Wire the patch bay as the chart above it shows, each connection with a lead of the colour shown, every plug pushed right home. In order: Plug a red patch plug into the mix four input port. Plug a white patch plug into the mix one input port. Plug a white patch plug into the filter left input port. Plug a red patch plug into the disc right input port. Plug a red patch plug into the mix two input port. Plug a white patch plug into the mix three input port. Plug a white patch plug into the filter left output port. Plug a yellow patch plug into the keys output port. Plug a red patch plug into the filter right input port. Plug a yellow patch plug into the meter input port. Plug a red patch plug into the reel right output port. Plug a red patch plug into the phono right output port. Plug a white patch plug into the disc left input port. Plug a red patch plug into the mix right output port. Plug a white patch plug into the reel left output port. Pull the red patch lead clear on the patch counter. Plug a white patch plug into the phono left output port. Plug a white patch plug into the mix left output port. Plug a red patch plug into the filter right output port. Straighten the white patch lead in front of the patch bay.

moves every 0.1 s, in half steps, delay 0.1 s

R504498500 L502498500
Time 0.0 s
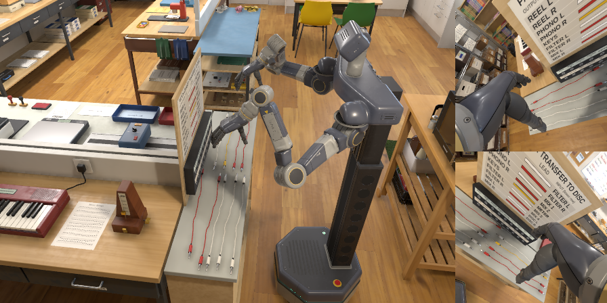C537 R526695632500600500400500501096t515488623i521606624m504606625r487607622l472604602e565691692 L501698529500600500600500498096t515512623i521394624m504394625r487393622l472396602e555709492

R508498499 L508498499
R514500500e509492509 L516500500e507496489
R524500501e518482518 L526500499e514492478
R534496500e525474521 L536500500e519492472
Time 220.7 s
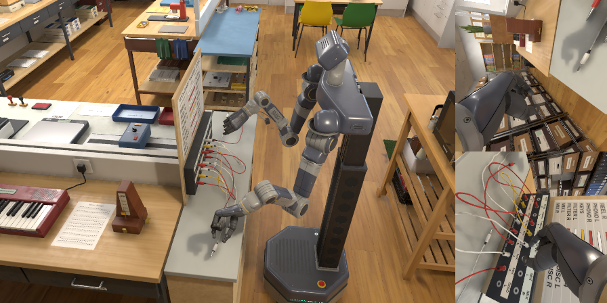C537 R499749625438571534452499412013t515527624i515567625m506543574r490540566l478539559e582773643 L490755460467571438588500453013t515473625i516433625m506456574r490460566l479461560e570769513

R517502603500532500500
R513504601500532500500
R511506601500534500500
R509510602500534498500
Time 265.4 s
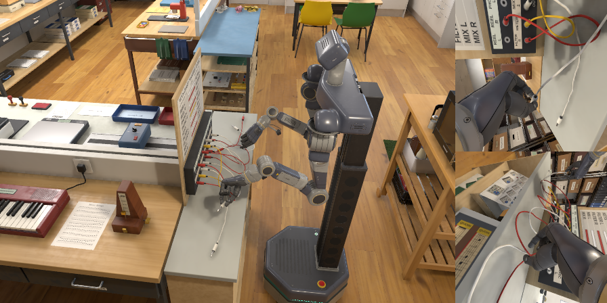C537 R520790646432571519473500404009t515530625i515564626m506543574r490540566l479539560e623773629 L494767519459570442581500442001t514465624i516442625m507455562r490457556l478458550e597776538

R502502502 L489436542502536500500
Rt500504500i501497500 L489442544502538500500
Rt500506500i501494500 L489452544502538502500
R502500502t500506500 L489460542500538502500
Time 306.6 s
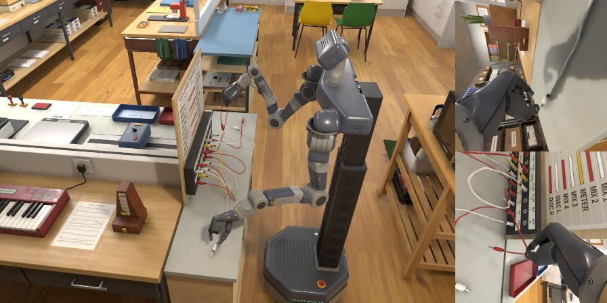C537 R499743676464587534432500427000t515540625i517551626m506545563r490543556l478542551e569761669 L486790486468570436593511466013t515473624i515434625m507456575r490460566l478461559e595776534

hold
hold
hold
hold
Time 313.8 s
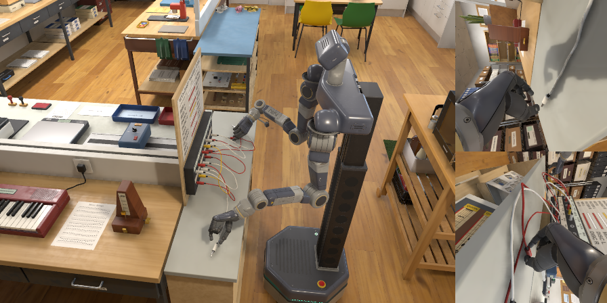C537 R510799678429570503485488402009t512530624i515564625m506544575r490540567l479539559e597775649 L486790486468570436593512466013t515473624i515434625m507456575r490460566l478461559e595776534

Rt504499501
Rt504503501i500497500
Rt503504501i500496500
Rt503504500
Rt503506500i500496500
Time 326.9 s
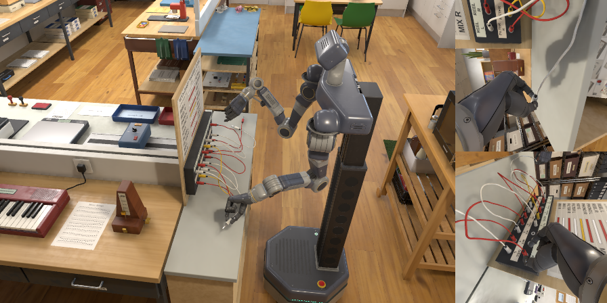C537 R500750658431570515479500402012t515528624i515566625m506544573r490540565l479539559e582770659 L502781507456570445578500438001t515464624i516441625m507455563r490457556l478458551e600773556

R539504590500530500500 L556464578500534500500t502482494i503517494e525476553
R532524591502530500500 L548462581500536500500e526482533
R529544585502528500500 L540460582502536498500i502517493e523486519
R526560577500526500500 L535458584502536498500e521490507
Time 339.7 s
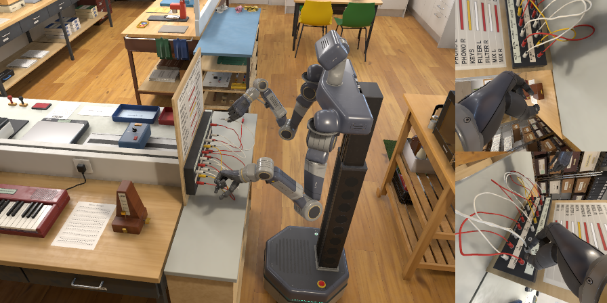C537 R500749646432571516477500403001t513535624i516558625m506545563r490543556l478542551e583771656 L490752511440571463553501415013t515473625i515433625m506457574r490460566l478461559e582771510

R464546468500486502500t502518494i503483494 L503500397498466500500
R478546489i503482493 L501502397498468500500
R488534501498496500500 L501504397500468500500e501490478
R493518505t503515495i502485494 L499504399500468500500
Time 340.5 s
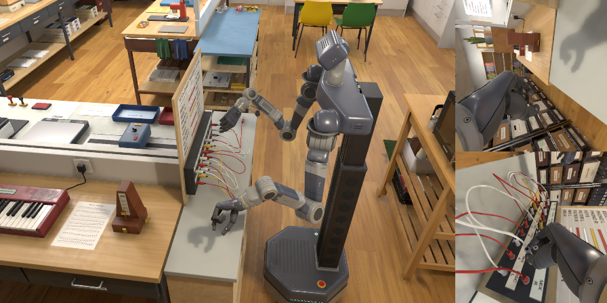C537 R491759640430571509486500401001t513535624i517559626m506545563r490543556l478542551e583772654 L490755467463571440585500447013t515473625i515433625m506457574r490460566l478461559e582768503

L502498469498490502500
L502498488
L504498498500498500500
hold
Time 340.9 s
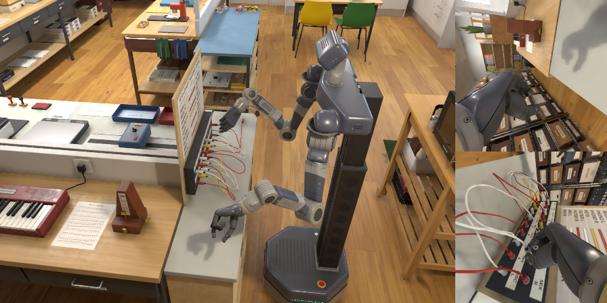C537 R491759640430571509486500401002t513535624i516559625m506545563r490543556l478542551e583771654 L490755461466571438588501453013t515473625i515433625m506457574r490460566l478461559e581766501

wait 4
R504498503
hold
hold
hold
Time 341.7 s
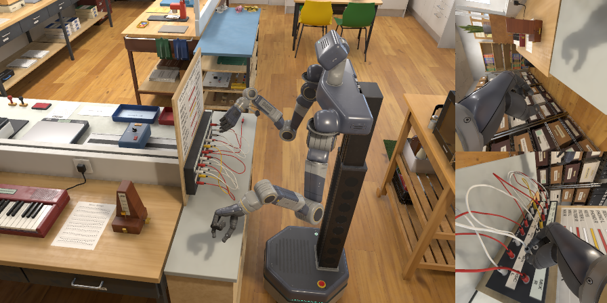C537 R491759641430571509486500401002t513535624i516559625m506545563r490543556l478542551e583771654 L490754461467571438588500453013t515473625i515433625m506457574r490460566l478461559e581766501

R500500500500504500500
R496498500500508496500
R494498501499508494500
R494498501
R496500502
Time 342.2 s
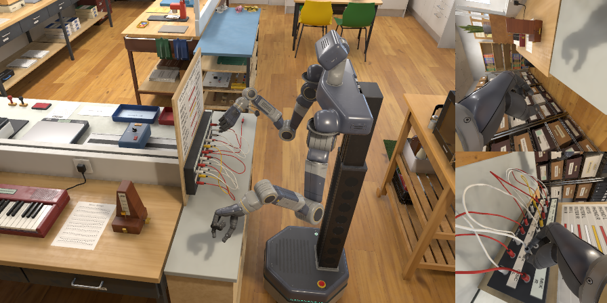C537 R490759641433573512482500402002t513535624i516559625m506545563r490543556l478542551e582771655 L490754461467571438588500453013t515473625i515433625m506457574r490460566l478461559e581766501

R496500502
R496498502
R496498502
R496500502
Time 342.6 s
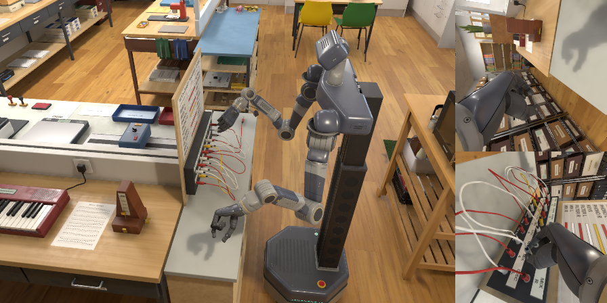C537 R489759641433573513482500402002t513535624i516559625m506545563r490543556l478542551e581771655 L490754461467571438588500453013t515473625i515433625m506457574r490460566l478461559e581766501

R496500502
R496498502
R496498502
R494500503
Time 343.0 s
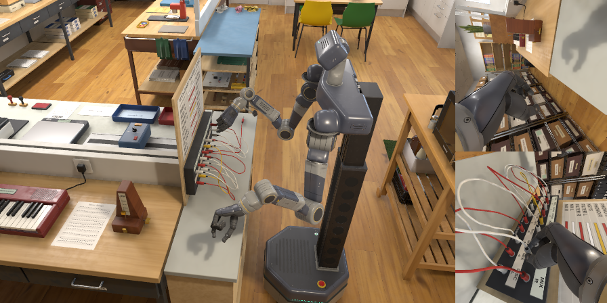C537 R487759641433573513482500402002t513535624i516559625m506545563r490543556l478542551e580770655 L490754461467571438588500453013t515473625i515433625m506457574r490460566l478461559e581766501

R492500503
R490498503
R490498501
R490498501t501510497
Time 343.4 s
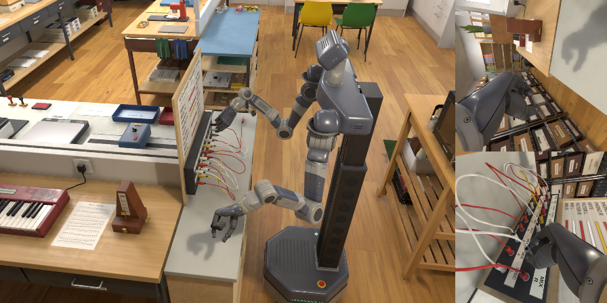C537 R485759641433573513482500402002t513535624i517558625m506545563r490543556l478542551e578770656 L490754461467571438588500453013t515473625i515433625m506457574r490460566l478461559e581766501

R504500501t501512496i501490497
Rt501513496i501489497
R504500501
hold
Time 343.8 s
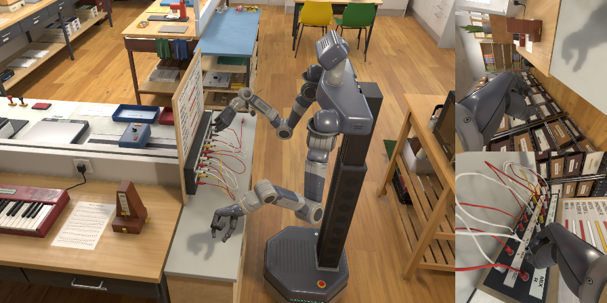C537 R485759641433573513482500402001t513535624i516559626m506545563r490543556l478542551e578770656 L490755461467571438588500453013t515473625i515433625m506457574r490460566l478461559e581766501

Ri502488496
hold
Rt504511497
Rt504513496i502485495
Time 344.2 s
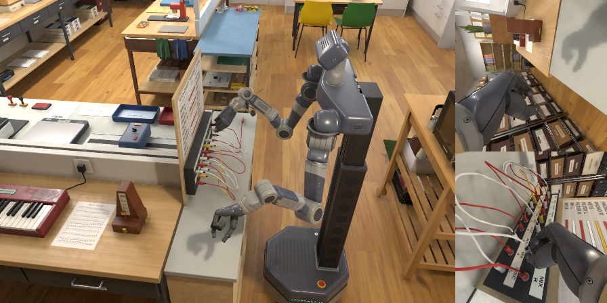C537 R485759641433573513482500402001t513536624i516559626m506545562r490543556l478542551e578770656 L490754461467571438588500453013t515473625i515433625m506457574r490460566l478461559e581766501

R500498500t502510497i501489496
Rt500503499i500497499
R500500502t499499500i500501500
R500500502500500502500t499498500i500503500
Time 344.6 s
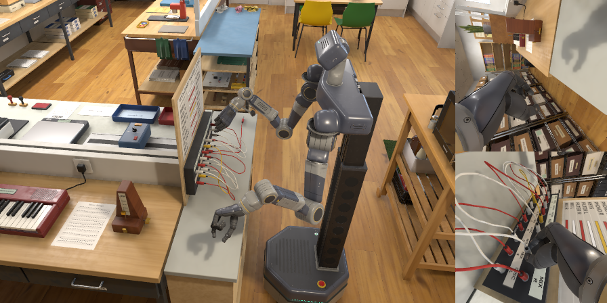C537 R485759641433573512482500402002t513535624i516558626m506545562r490543556l478542551e578769656 L490754461467571438588500453013t515473625i515433625m506457574r490460566l478461559e581766501

R502500502500498502500t500497500i500504500
R504500503502496502500t500496500i500504500
R506500503500494504500t501498500i500504500m500500501r500499501l500500501
Rt501499500i499502500m500499505r500498504l501498503
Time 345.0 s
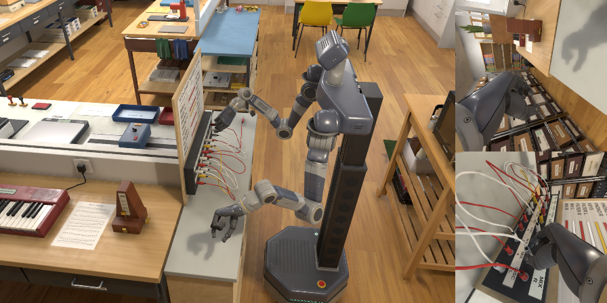C537 R485759641432572512483501401007t513531624i516563626m506545562r490543556l478542551e578770656 L490755461467571438588500453013t515473625i515433625m506457574r490460566l478461559e581766501

R504500501500498502500t502506500i500494500m500499512r500497510l501497508
Ri500494500
Ri500493500
R500498502t501501500i500497499
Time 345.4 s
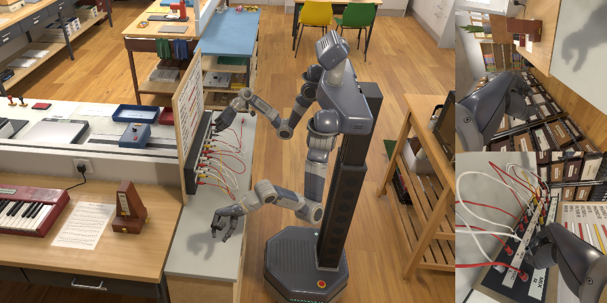C537 R485759641430571511485500401003t514534625i516560626m506543573r490540565l479539558e579770656 L490754461467571438588500453013t515473625i515433625m506457574r490460566l478461559e581766501

Rt502513496i502485495m500500498r500501499l500501499
Rt503525490i505475489m500500497r500500497l500500498
Rt504532485i506469484m500500497l501500497
Rm500500497r500500497l501501497
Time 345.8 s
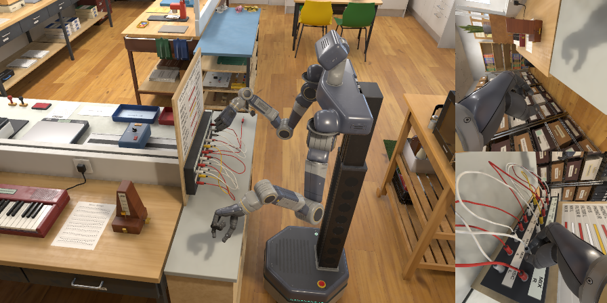C537 R485759641430571511485500401001t515535624i516558626m506544573r490540565l479539558e579770656 L490754461467571438588500453013t515473625i515433625m506457574r490460566l478461559e581766501

R498500502t504532485i506469483m500500497r500500497l501501497
R496500502m500500497r500500497
R492498503t504531485m500500497r500500497l500500498
R487500506
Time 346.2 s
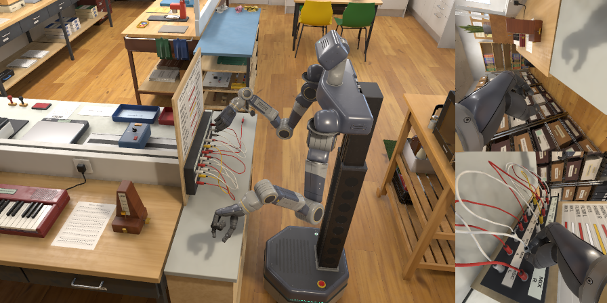C537 R485759642430571511485500401000t515536624i517557625m507544569r490540561l479540555e578770656 L490754461467571438588500453013t515473625i515433625m506457574r490460566l478461559e581766501

R483500506m500500497r500501497l500500498
R483500506
R481502506500500502500m500500497l500501498
R477500509
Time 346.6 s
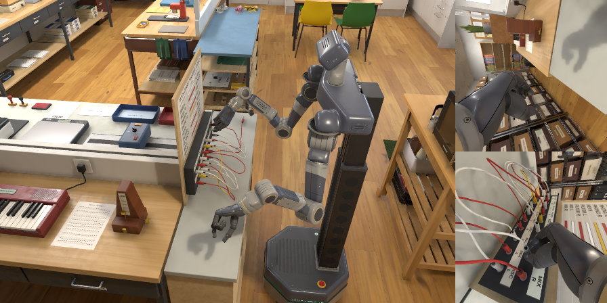C537 R483759642431571510486500401000t516536624i517557625m507544566r490541558l479540552e577769657 L491754461467571438588501453013t515473625i515433625m506457574r490460566l478461559e581766501

R475500509i505469484m500501498r499501499
R479502507
Rt502522491i503477490l500501500
Rt500507498i501493498m500499500r501500500l500501500
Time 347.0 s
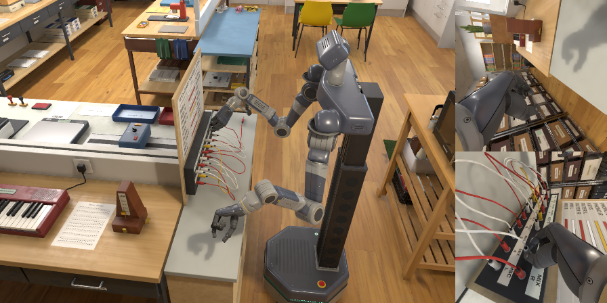C537 R480759642430571510486500401000t516536624i517557625m507545563r490541556l478541551e575768658 L491754461467571438588500453013t515473625i515433625m506457574r490460566l478461559e581766501

R491500505t500499500i500501500m500499501l500499500
R493502505t499498500i499502500l500499500
R499502504500500502500t499497500i499503500r500499500
Rt499495500i499503499r500499501
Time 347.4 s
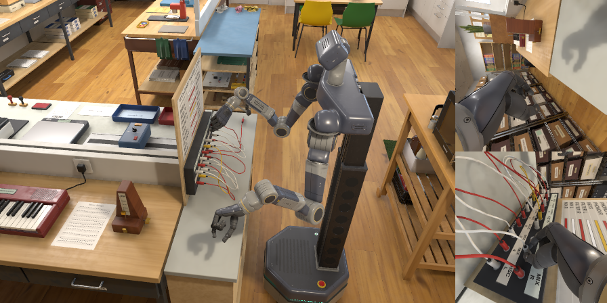C537 R479759642430571510486500401003t517534624i517560626m507544564r491541557l478541551e574768658 L490754461467571438588500453013t515473625i515433625m506457574r490460566l478461559e581766501

Rt499493500i499506499m500501503r500498503l501498502
Rt499495500i499505499m500499504r499499506l501499505
Ri499503500m500500503
R508500499m500498505l500500503
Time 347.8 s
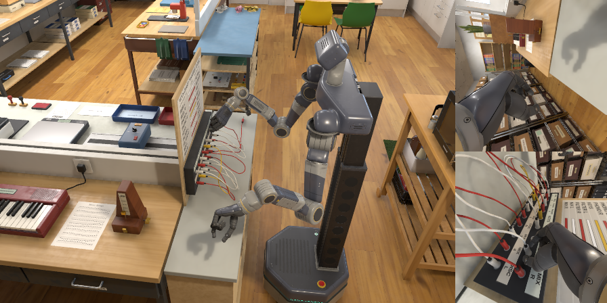C537 R479759643429570510486500401012t515528624i516566625m507544567r491539560l479539553e575768658 L490754461467571438588500453013t515473625i515433625m506457574r490460566l478461559e581766501

R534502496r500500502l500500502
R556500493m500499504r500500502
R544498497r500500502l500500502
R524494499m500501502r500500502
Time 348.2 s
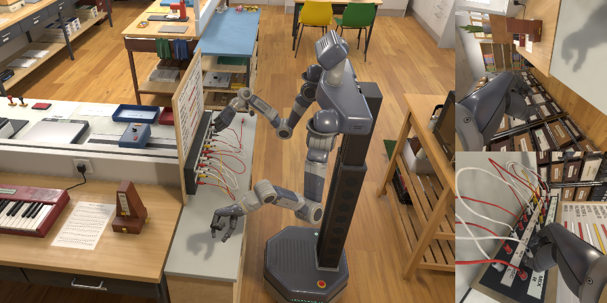C537 R486759642429570510486500401012t515527624i515567625m507542571r490540564l479539557e580770656 L490755461467571438588500453013t515473625i515433625m506457574r490460566l478461559e581766501

R524482501500502500500r500501502l500500502
R535470508500506500500
R550462526500518500500m499501501
R556460545500528498500
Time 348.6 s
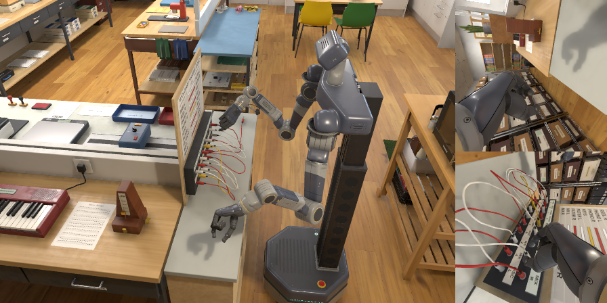C537 R492755642429570512484500401013t515527624i515567625m507543573r490540566l478539559e582771655 L490755461467571438588500453013t515473625i515433625m506457574r490460566l478461559e581766501

R551470554500532498500
R537484558500534500500
R526492559500536500500
R520494562500538500500
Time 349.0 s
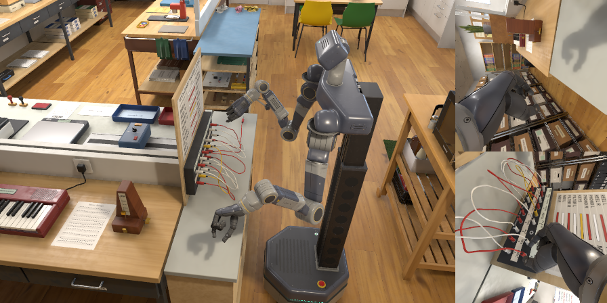C537 R502749653434570528462500408013t515527624i515567625m506544574r490540566l478539559e586772654 L490754461467571438588500453013t515473625i515433625m506457574r490460566l478461559e581766501

R520498560500536500500
R522502562500536500500
R522504562500536500500
R520508562500536500500
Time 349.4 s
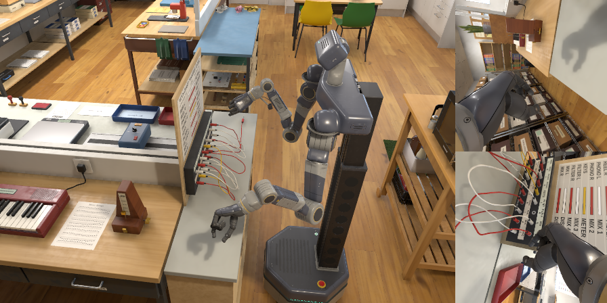C537 R507749667445570544438500422013t515527624i515567625m506544574r490540566l478539559e589773653 L490754461467571438588500453013t515473625i515433625m506457574r490460566l478461559e581766501

R520514564500536500500
R520520564500536500500
R518526564500536500500
R518530564500536500500
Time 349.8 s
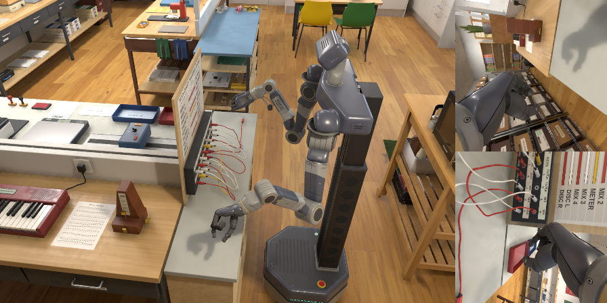C537 R511752682459571557419500442013t515527624i515567625m506544574r490540566l478539559e593774651 L490754461467571438588500453013t515473625i515433625m506457574r490460566l478461559e581766501

R516534563500536500500
R516538563500538500500
R516544563500536500500
R516550564500536502500
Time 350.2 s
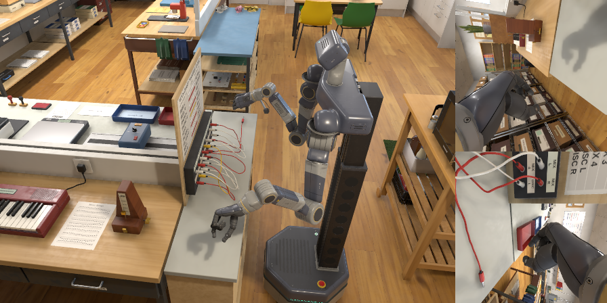C537 R515760696477571566406500467013t515527624i515567625m506544574r490540566l478539559e597775647 L490754461467571438588500453013t515473625i515433625m506457574r490460566l478461559e581766501

R518556566500536504500
R520560564501536506500
R520568560501534508500
R519572554501530510500
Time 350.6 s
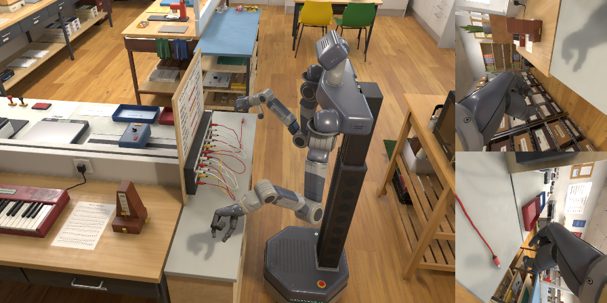C537 R520772710494571570400498494013t515527624i515567625m506544574r490540566l478539559e602776643 L490754461467571438588500453013t515473625i515433625m506457574r490460566l478461559e581766501

R516568544501526512500
R512558535501520510500
R507542523501512508500
R504526514501506506500
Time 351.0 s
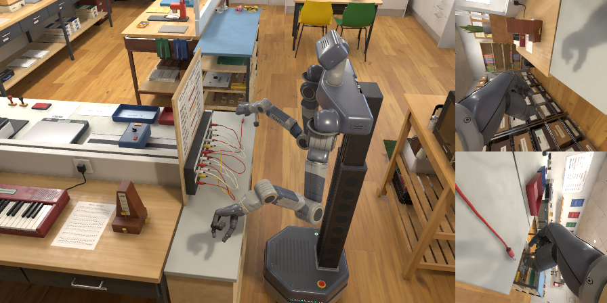C537 R523786720503571571401491513013t515527624i515567625m506544574r490540566l478539559e606776639 L490754461467571438588500453013t515473625i515433625m506457574r490460566l478461559e581766501

R503512506
hold
hold
R502508502
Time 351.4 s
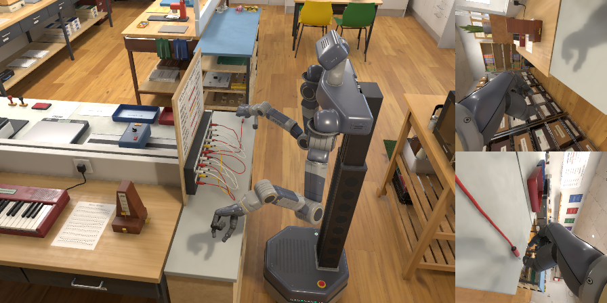C537 R523790722503570571402488516013t515527624i515567625m506544574r490540566l478539559e607776639 L490754461467571438588500453013t515473625i515433625m506457574r490460566l478461559e581766501

R504518503500502500500t500505499i500496499r500500499
R505526505t500502500i500498500
R505530505t500505499i500495499
R505530505t500499501i500500501
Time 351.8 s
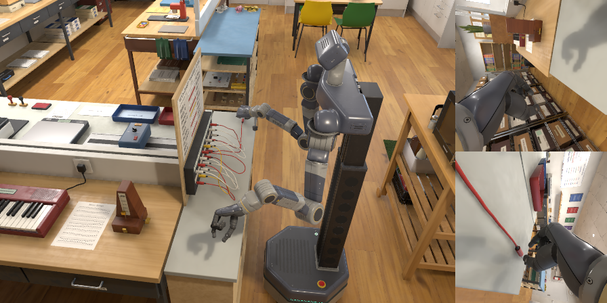C537 R524794723504570571402488517009t515530624i516565625m506544574r490540566l478539559e608776638 L490754461467571438588500453013t515473625i515433625m506457574r490460566l478461559e581766501

R502526504t500504499i500497499
R502520502t500498500i500502500r500500501
R502516500t500498500i500501500
R504514500i499502501
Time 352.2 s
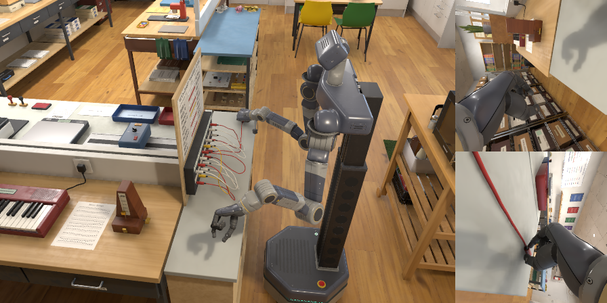C537 R524799723504570571402488517006t514532623i516563625m506544574r490540566l478539559e608776638 L490754461467571438588500453013t515473625i515433625m506457574r490460566l478461559e581766501

R504514501t503496502
Rt505496502
Rt505500502i501496500
R505512505t504502501i500494500
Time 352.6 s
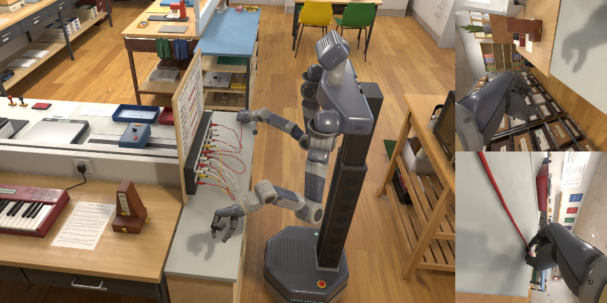C537 R524799723503570572402488517007t511532623i515565626m506544574r490540566l478539560e609776637 L490755460467571438588500453013t515473625i515433625m506457574r490460566l478461559e581766501

Rt504503501i500494500
Rt504504501i500494500
Rt505505500i501493499
Rt505506498i501492497r500500499
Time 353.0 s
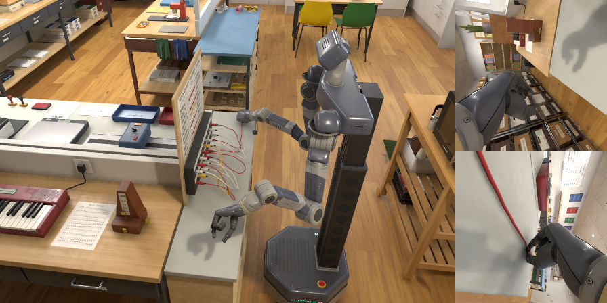C537 R524799723503570572402488517003t510534624i515560626m506544574r490540566l478539560e609776638 L490755460467571438588500453013t515473625i515433625m506457574r490460566l478461559e581766501

Rt506513495i503486494m500500497r500500497l501500497
Rt506519493i503481492
Rt506518494m500500497r500500497
Rm500500497r500500497l501501498
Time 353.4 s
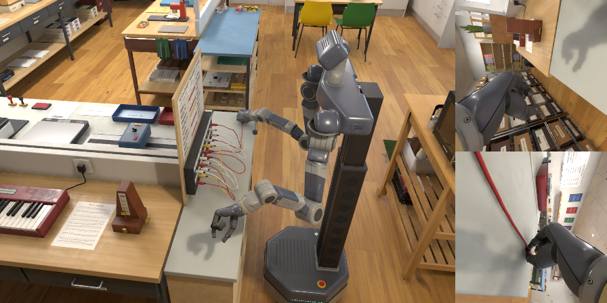C537 R524800723503570572402487517001t511536624i516559625m506544572r490540564l479539557e609776638 L490755461467571438588500453013t515473625i515433625m506457574r490460566l478461559e581766501

Rm500500497r500500497l501501498
R504510501
R505500495498498496500m500500497r500500497l500500498
R506486487497492492500
